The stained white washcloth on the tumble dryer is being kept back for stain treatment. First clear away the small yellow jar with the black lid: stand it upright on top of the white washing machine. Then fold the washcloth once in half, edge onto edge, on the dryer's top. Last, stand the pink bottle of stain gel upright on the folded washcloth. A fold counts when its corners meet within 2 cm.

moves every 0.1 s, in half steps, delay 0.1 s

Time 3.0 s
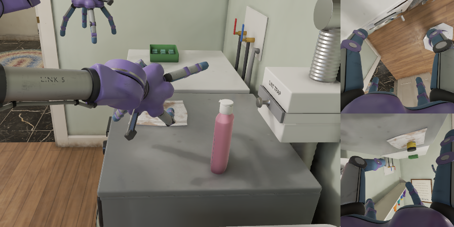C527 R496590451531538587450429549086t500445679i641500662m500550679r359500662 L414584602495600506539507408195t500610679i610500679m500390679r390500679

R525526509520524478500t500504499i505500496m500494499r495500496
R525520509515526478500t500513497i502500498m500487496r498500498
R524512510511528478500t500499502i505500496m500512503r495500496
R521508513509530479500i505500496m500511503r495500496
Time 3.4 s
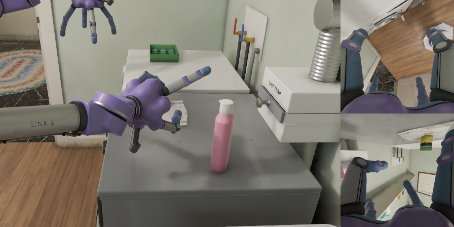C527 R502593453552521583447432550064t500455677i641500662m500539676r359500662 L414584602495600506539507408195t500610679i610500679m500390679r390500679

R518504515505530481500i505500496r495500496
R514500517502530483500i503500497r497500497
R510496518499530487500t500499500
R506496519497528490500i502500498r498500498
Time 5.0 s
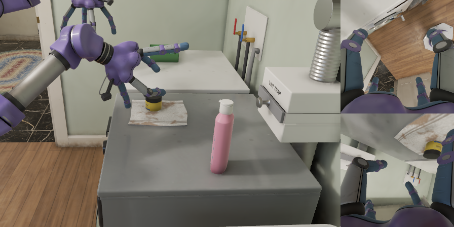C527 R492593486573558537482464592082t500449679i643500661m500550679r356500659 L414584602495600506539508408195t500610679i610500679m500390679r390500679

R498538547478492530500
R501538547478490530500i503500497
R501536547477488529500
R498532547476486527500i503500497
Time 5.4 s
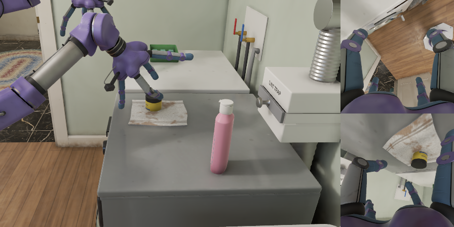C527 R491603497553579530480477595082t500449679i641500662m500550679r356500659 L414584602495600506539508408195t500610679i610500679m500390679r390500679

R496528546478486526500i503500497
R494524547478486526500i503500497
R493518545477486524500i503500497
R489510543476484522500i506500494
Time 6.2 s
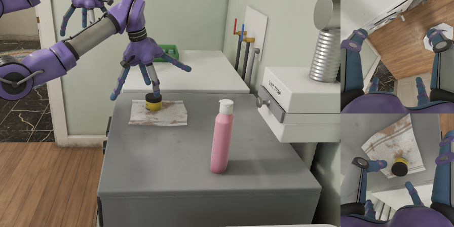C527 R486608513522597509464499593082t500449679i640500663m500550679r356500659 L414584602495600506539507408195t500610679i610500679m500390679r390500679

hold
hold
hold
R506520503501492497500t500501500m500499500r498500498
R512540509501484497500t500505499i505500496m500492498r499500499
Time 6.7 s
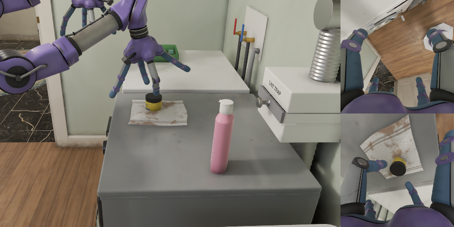C527 R487609513521597509461500592081t500449679i640500663m500550679r356500659 L414584602495600506539507408195t500610679i610500679m500390679r390500679

R510548510500486500500t500503500i506500495m500497500r498500498
R507542508t500505498i504500496m500493498r499500499
R504540503502498499500t500503501i503500497m500499501r497500497
R500538500t500505499i501500499m500494498r498500498
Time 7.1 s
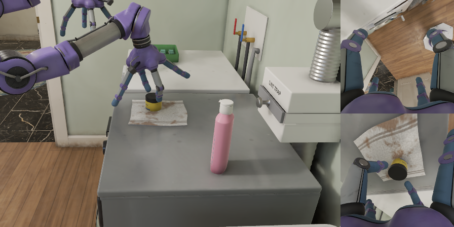C527 R488617515520597510456500590071t500454678i644500659m500545678r357500660 L414584602495600506539507408195t500610679i610500679m500390679r390500679

R500522500t500501501i502500498m500501501r497500497
R500506500r495500496
hold
Rt500504500m500496500r497500497
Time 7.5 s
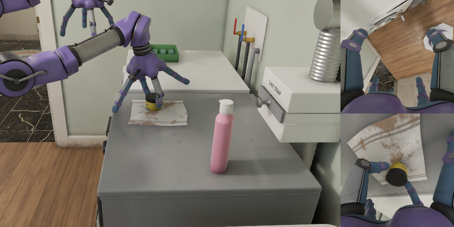C527 R488621515520597511455500590069t500456679i646500658m500544679r355500658 L414584602495600506539507408195t500610679i610500679m500390679r390500679

Rt500505500m500496500
Rt500505500m500496500
Rt500505500m500496500
Rt500505500m500496500
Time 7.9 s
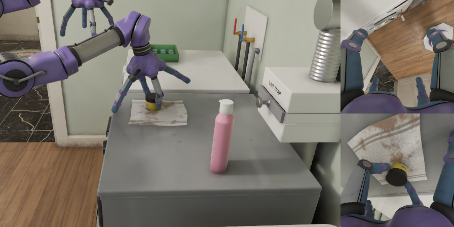C527 R488621515521597511455500590059t500461679i646500657m500540679r354500658 L414584602495600506539507408195t500610679i610500679m500390679r390500679

Rt500501500m500496500
Rt500505498i498500502m500492497r502500502
Rt500511495i494500505m500483493r508500506
Rt500517492i492500506m500477489
Ri492500506r508500506
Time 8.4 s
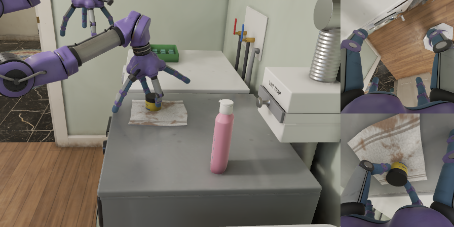C527 R488622515520597511455500590055t500463679i643500660m500538678r359500661 L414584602495600506539507408195t500610679i610500679m500390679r390500679

Rt500516493i492500506r508500506
Ri492500505r508500505
Ri492500505r508500505
Ri492500505r508500505
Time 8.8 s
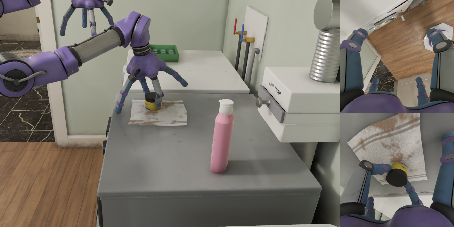C527 R488622515520597511455500590053t500464678i631500668m501537678r370500669 L414584602495600506539507408195t500610679i610500679m500390679r390500679

R501488502i493500504r508500505
R499468503499496498500i493500504r508500504
R494456515501494497500i493500504r508500504
R488456532501492497500i494500503m499479491r507500504
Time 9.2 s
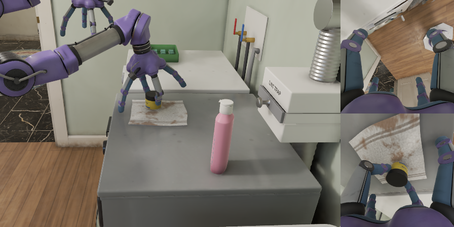C527 R488617515521597511454500589053t500464678i624500672m501537677r378500674 L414584602495600506539507408195t500610679i610500679m500390679r390500679

R478470555502492499500i494500503r505500503
R469484576501490497500i495500503
R464496588501490497500
R463498594503490496500
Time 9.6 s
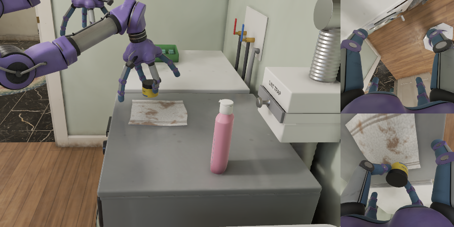C527 R483612528522597513448500585053t500464678i617500676m501537677r384500677 L414584602495600506539507408195t500610679i610500679m500390679r390500679

R461498595503488496500
R461498595503488496500
R464498595504488495500
R463498594504488495500
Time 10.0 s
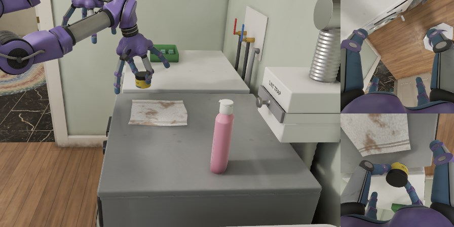C527 R474612551523596517440500580052t500464678i616500677m500537677r384500677 L414584602495600506539508408195t500610679i610500679m500390679r390500679

R463498591503490496500
R466500587503490496500
R473508572504490498500
R481522549504492498500
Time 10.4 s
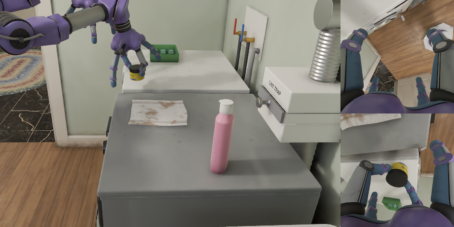C527 R467612567524595519435501576052t500464678i616500677m500537677r384500677 L414584602495600506539507408195t500610679i610500679m500390679r390500679

R489532526504494498500
R495540512504496498500
R499532503502498499500
R502516499
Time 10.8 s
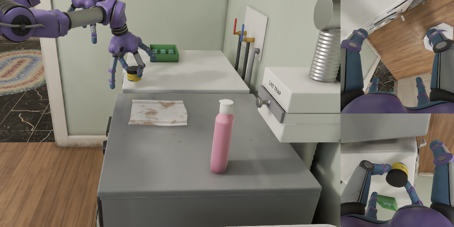C527 R465620573524595522432500573052t500464678i616500677m500537677r384500677 L414584602495600506539507408195t500610679i610500679m500390679r390500679

R503502501
hold
R500500500
hold
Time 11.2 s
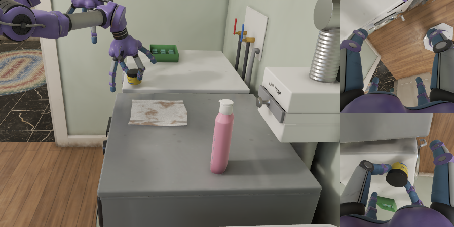C527 R465620573524595522432500573052t500464678i616500677m500537677r384500677 L414584602495600506539507408195t500610679i610500679m500390679r390500679

R500504500
R500508500
R500510500
R500510500i499500500m498479491
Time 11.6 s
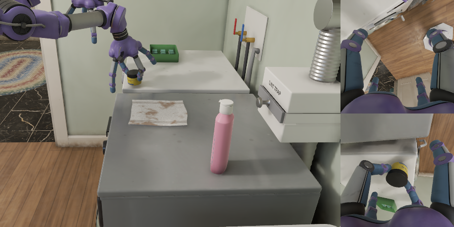C527 R465622573524595522432500573052t500464678i616500677m500537677r384500677 L414584602495600506539507408195t500610679i610500679m500390679r390500679

R500510500
R500512500
R500512500
R500500500
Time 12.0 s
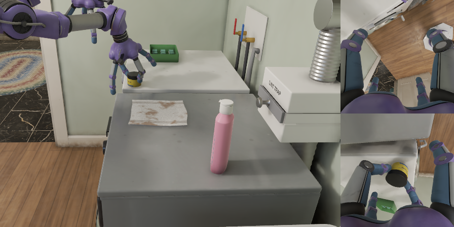C527 R465624573524595522432500573052t500465678i615500677m499537677r384500677 L414584602495600506539507408195t500610679i610500679m500390679r390500679

hold
hold
hold
hold
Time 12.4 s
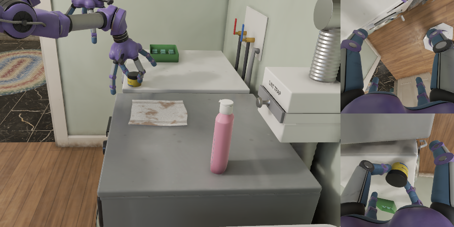C527 R465623573524595522432500573052t500465678i615500677m499537677r384500677 L414584602495600506539507408195t500610679i610500679m500390679r390500679

hold
Rt500513495m500482493
Rt500505498m500492497
Rt500499500m500501500
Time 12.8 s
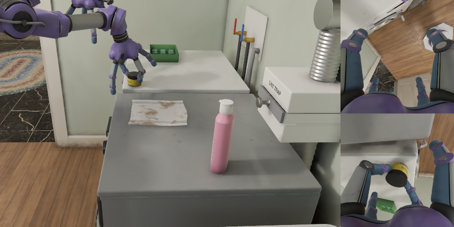C527 R465623573524595522432500573053t500464678i615500677m499537678r384500677 L414584602495600506539507408195t500610679i610500679m500390679r390500679

Rt500497500m500503500
Rt500496500m500504500
Rt500490500i513500494m500509500r488500494
Ri517500491r483500491
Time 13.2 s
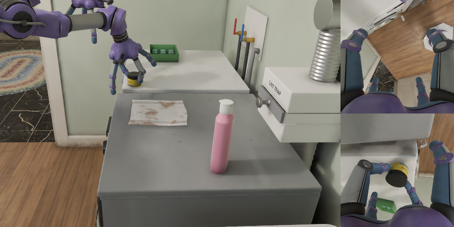C527 R465624573524595522432500573068t500456678i621500674m499544678r378500674 L414584602495600506539507408195t500610679i610500679m500390679r390500679

Ri517500490m501506501r483500490
Rt500498501i516500489r484500489
Ri513500490r487500490
R500498500i510500492r490500492
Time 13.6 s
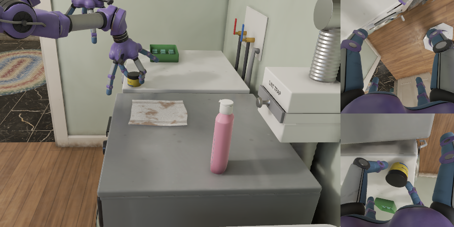C527 R465624573524595522432500573076t500452679i639500663m500548679r360500663 L414584602495600506539507408195t500610679i610500679m500390679r390500679

R496480497i507500495r494500495
R493458492t500504500m500497500
R492442486t500513500i502500498m500488500
R492440482t500513500
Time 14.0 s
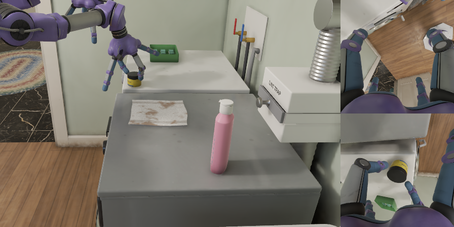C527 R464616571524595522432500573068t500457679i646500658m500545679r354500658 L414584602495600506539507408195t500610679i610500679m500390679r390500679

R496452472501508502500t500513500m500488500
R499468464500520504500t500512500m500488500
R505486459500530504500t500506500m500488500
R506496458501534506500t500505500m500494500
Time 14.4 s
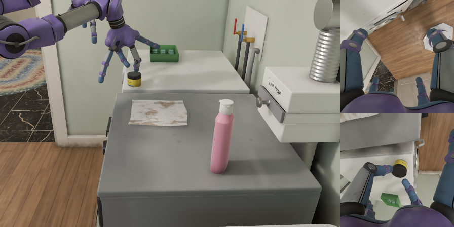C527 R464608564525595520441498581037t500473679i646500657m500530679r354500658 L414584602495600506539507408195t500610679i610500679m500390679r390500679

R505502456499536507500t500502499m500498499
R505502456499536507500t500507497i499500502m500493496r501500501
R505504459501536506500t500502499i500500501m500497499r500500499
R506504458502536508500t500505498i497500503m500492497r502500501
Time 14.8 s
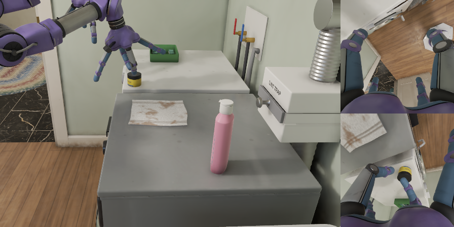C527 R465609555525596515465495594026t500478677i646500657m500523677r355500659 L414584602495600506539507408195t500610679i610500679m500390679r390500679

R506502458502538508500t500508496i493500506m500487494r505500504
R506502458499538507500t500510495i490500508m500485493r506500505
R506502458499536507500t500494503i505500496m500506504r493500494
R506502458501536506500i510500491r489500491
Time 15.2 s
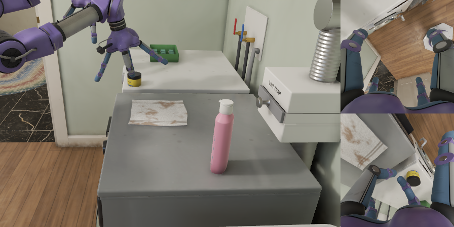C527 R466609544523597509496492600016t500481676i638500665m500516675r360500663 L414584602495600506539507408195t500610679i610500679m500390679r390500679

R505504459501536506500r491500492
R505502459501536506500i505500496
R506502458502536508500i503500497
R507504455500536509500i504500496
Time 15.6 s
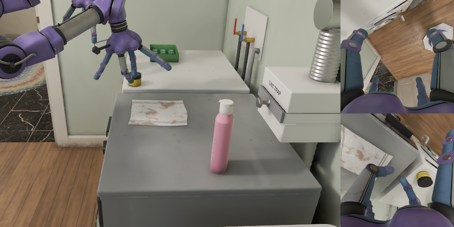C527 R467610535520598505523491597030t500475679i644500659m500524679r354500658 L414584602495600506539507408195t500610679i610500679m500390679r390500679

R506502458499536507500i502500498
R506502458501536506500
R506502458502536508500
R506502458502536508500
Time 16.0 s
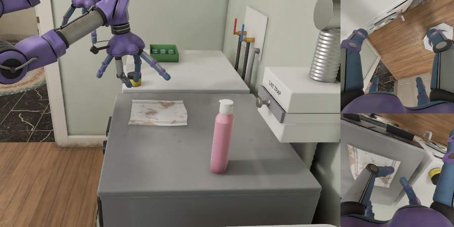C527 R468610527516599501546491589030t500475679i646500658m500524679r354500658 L414584602495600506539507408195t500610679i610500679m500390679r390500679

R506502458499536507500
R505504456499536507500
R507504455501536506500
R505504456502536508500
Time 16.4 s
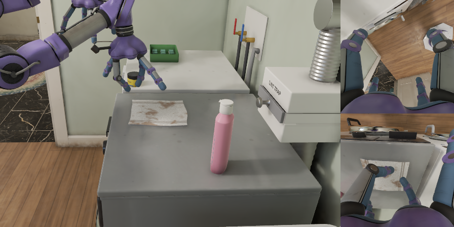C527 R469611518511599499568493573030t500475679i646500658m500524679r354500658 L414584602495600506539507408195t500610679i610500679m500390679r390500679

R506500458502536508500
R506502458502536508500
R508506457499536507500
R506508458499536507500
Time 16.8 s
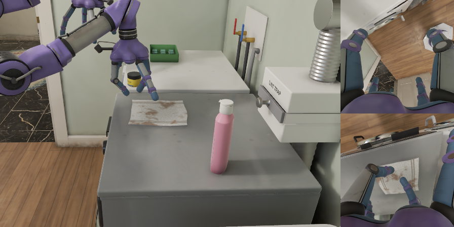C527 R471612508505600498585497552030t500475679i646500658m500524679r354500658 L414584602495600506539507408195t500610679i610500679m500390679r390500679

R506516460501536506500
R504526466502536508500
R504534477502536508500
R504540486501536506500
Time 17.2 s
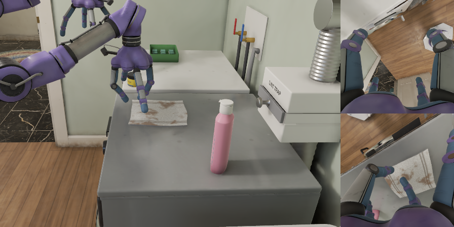C527 R472618501499600498597501524030t500475679i646500658m500524679r354500658 L414584602495600506539507408195t500610679i610500679m500390679r390500679

R502544495501536506500
R501542497501536506500
R502528499502524504500
hold
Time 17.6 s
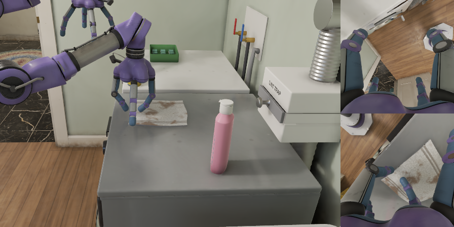C527 R472625501495600500600505504030t500475679i646500658m500524679r354500658 L414584602495600506539507408195t500610679i610500679m500390679r390500679

R500500500
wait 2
R500500500
R499504498501500502500
R499508498
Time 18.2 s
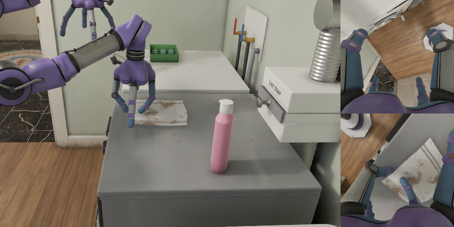C527 R472625501495600500600505504030t500475679i646500658m500524679r354500658 L414584602495600506539507408195t500610679i610500679m500390679r390500679

R499510498
R500508500
R500506500
R500506500
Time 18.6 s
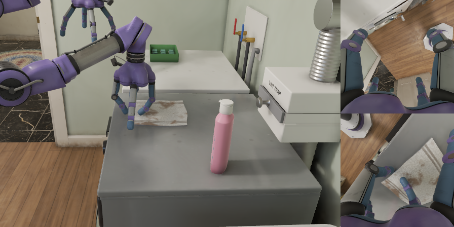C527 R472627500495600500600505503030t500475679i646500658m500524679r354500658 L414584602495600506539507408195t500610679i610500679m500390679r390500679

R498506501
Rm500501500
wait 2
R500506500m500502501
hold
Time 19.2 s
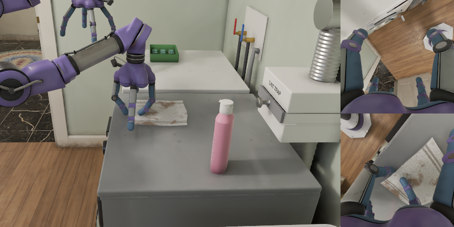C527 R472627500495600500600505503029t500475679i646500658m500524678r354500658 L414584602495600506539507408195t500610679i610500679m500390679r390500679

hold
R481502490498502501500m501503502
R464502481
R456504478499500498500
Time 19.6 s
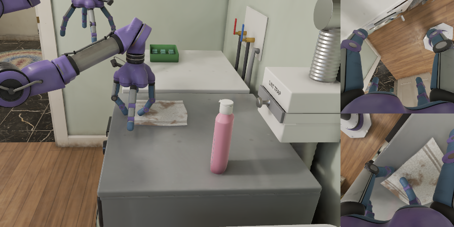C527 R469627499495600500600505503030t500475679i646500658m501525679r354500658 L414584602495600506539507408195t500610679i610500679m500390679r390500679

R456504478498500496500m499502501
R455506477499500494500
R455506477499500489500
R454510479499500482500
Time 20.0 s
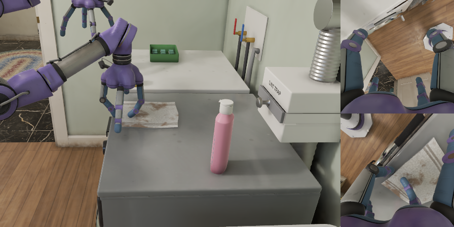C527 R461627495500600500600500503031t500475679i646500658m501526679r354500658 L414584602495600506539507408195t500610679i610500679m500390679r390500679

R454512482499500473500m499500500
R455512481499500469500
R457512480499500469500t500505500m499494500
R475508484499500478500t500506500
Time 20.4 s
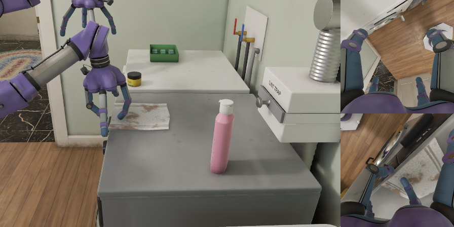C527 R452628491520598501598480503032t500475679i646500658m501527679r354500658 L414584602495600506539507408195t500610679i610500679m500390679r390500679

R493502492t500506500m499493499
R506502499t500506500m499499499
R507500501t500506500
R506500499t500506500
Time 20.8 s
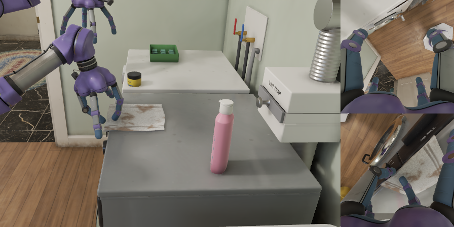C527 R451629490527596500596473503018t500484679i646500658m500522679r354500658 L414584602495600506539507408195t500610679i610500679m500390679r390500679

R506500499t500506499m500502500
R506498499t500506499
R504496500t500506500
R503498501499500507500t500505500
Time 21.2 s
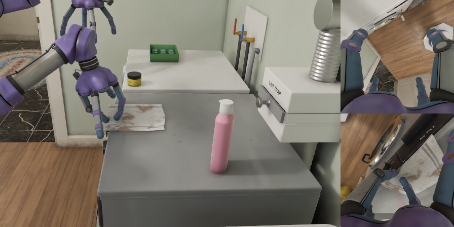C527 R452628489527596500596473503014t500490679i646500658m500524679r354500658 L414584602495600506539507408195t500610679i610500679m500390679r390500679

R503498501501500513500t500505500
R503498501501500513500t500506500
R503498501500500512500t500505498i499500501m500493497r501500501
R502500499499500507500t500509494i493500506m500485493r507500506
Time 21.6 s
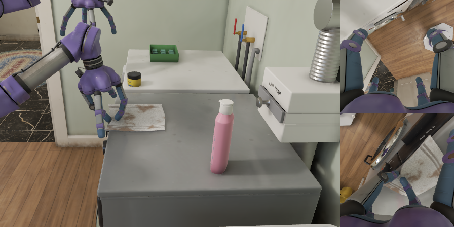C527 R452628489519598500598481503009t500496680i646500658m500524679r354500658 L414584602495600506539507408195t500610679i610500679m500390679r390500679

R502500499t500511491m500480490
Ri492500506r508500506
Ri492500506r508500506
Ri492500506r508500506
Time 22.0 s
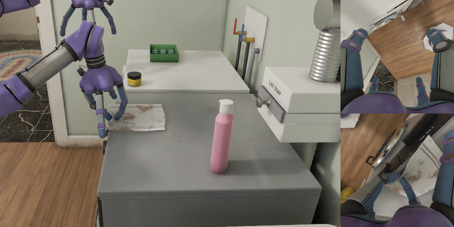C527 R453627489518598500598482503002t500499676i638500664m500521678r362500664 L414584602495600506539507408195t500610679i610500679m500390679r390500679

Rt500509495i492500505r508500505
Ri492500505r508500505
R501492502500498504500i492500505r508500505
R504474500500496512500i492500505r508500505
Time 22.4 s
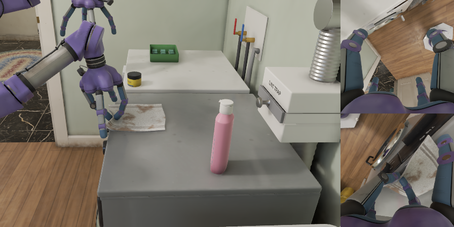C527 R453627489517599500598483503002t500499677i628500671m500521678r372500671 L414584602495600506539507408195t500610679i610500679m500390679r390500679

R512460500500494512500i492500505r509500505
R519452501i494500503
R526452502500498500500i497500501
R530456501500498496500r503500501
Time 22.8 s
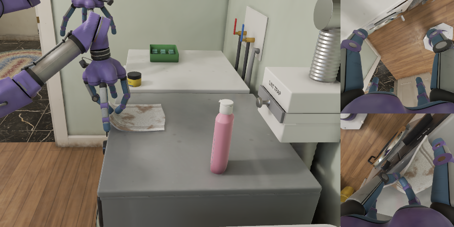C527 R456618490512599500599488506002t500499677i619500676m500521678r381500676 L414584602495600506539507408195t500610679i610500679m500390679r390500679

R536462503i498500501r503500501
R540468503501500497500i497500501
R548474503
R549480502499500503500
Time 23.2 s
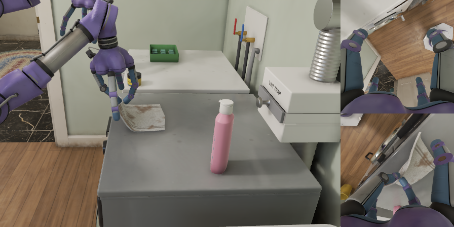C527 R464611490514599501599486507002t500499677i617500677m500521678r384500677 L414584602495600506539507408195t500610679i610500679m500390679r390500679

R552486503499500510500
R557494503500500516500
R557500503500500521500
R555506504498500526500
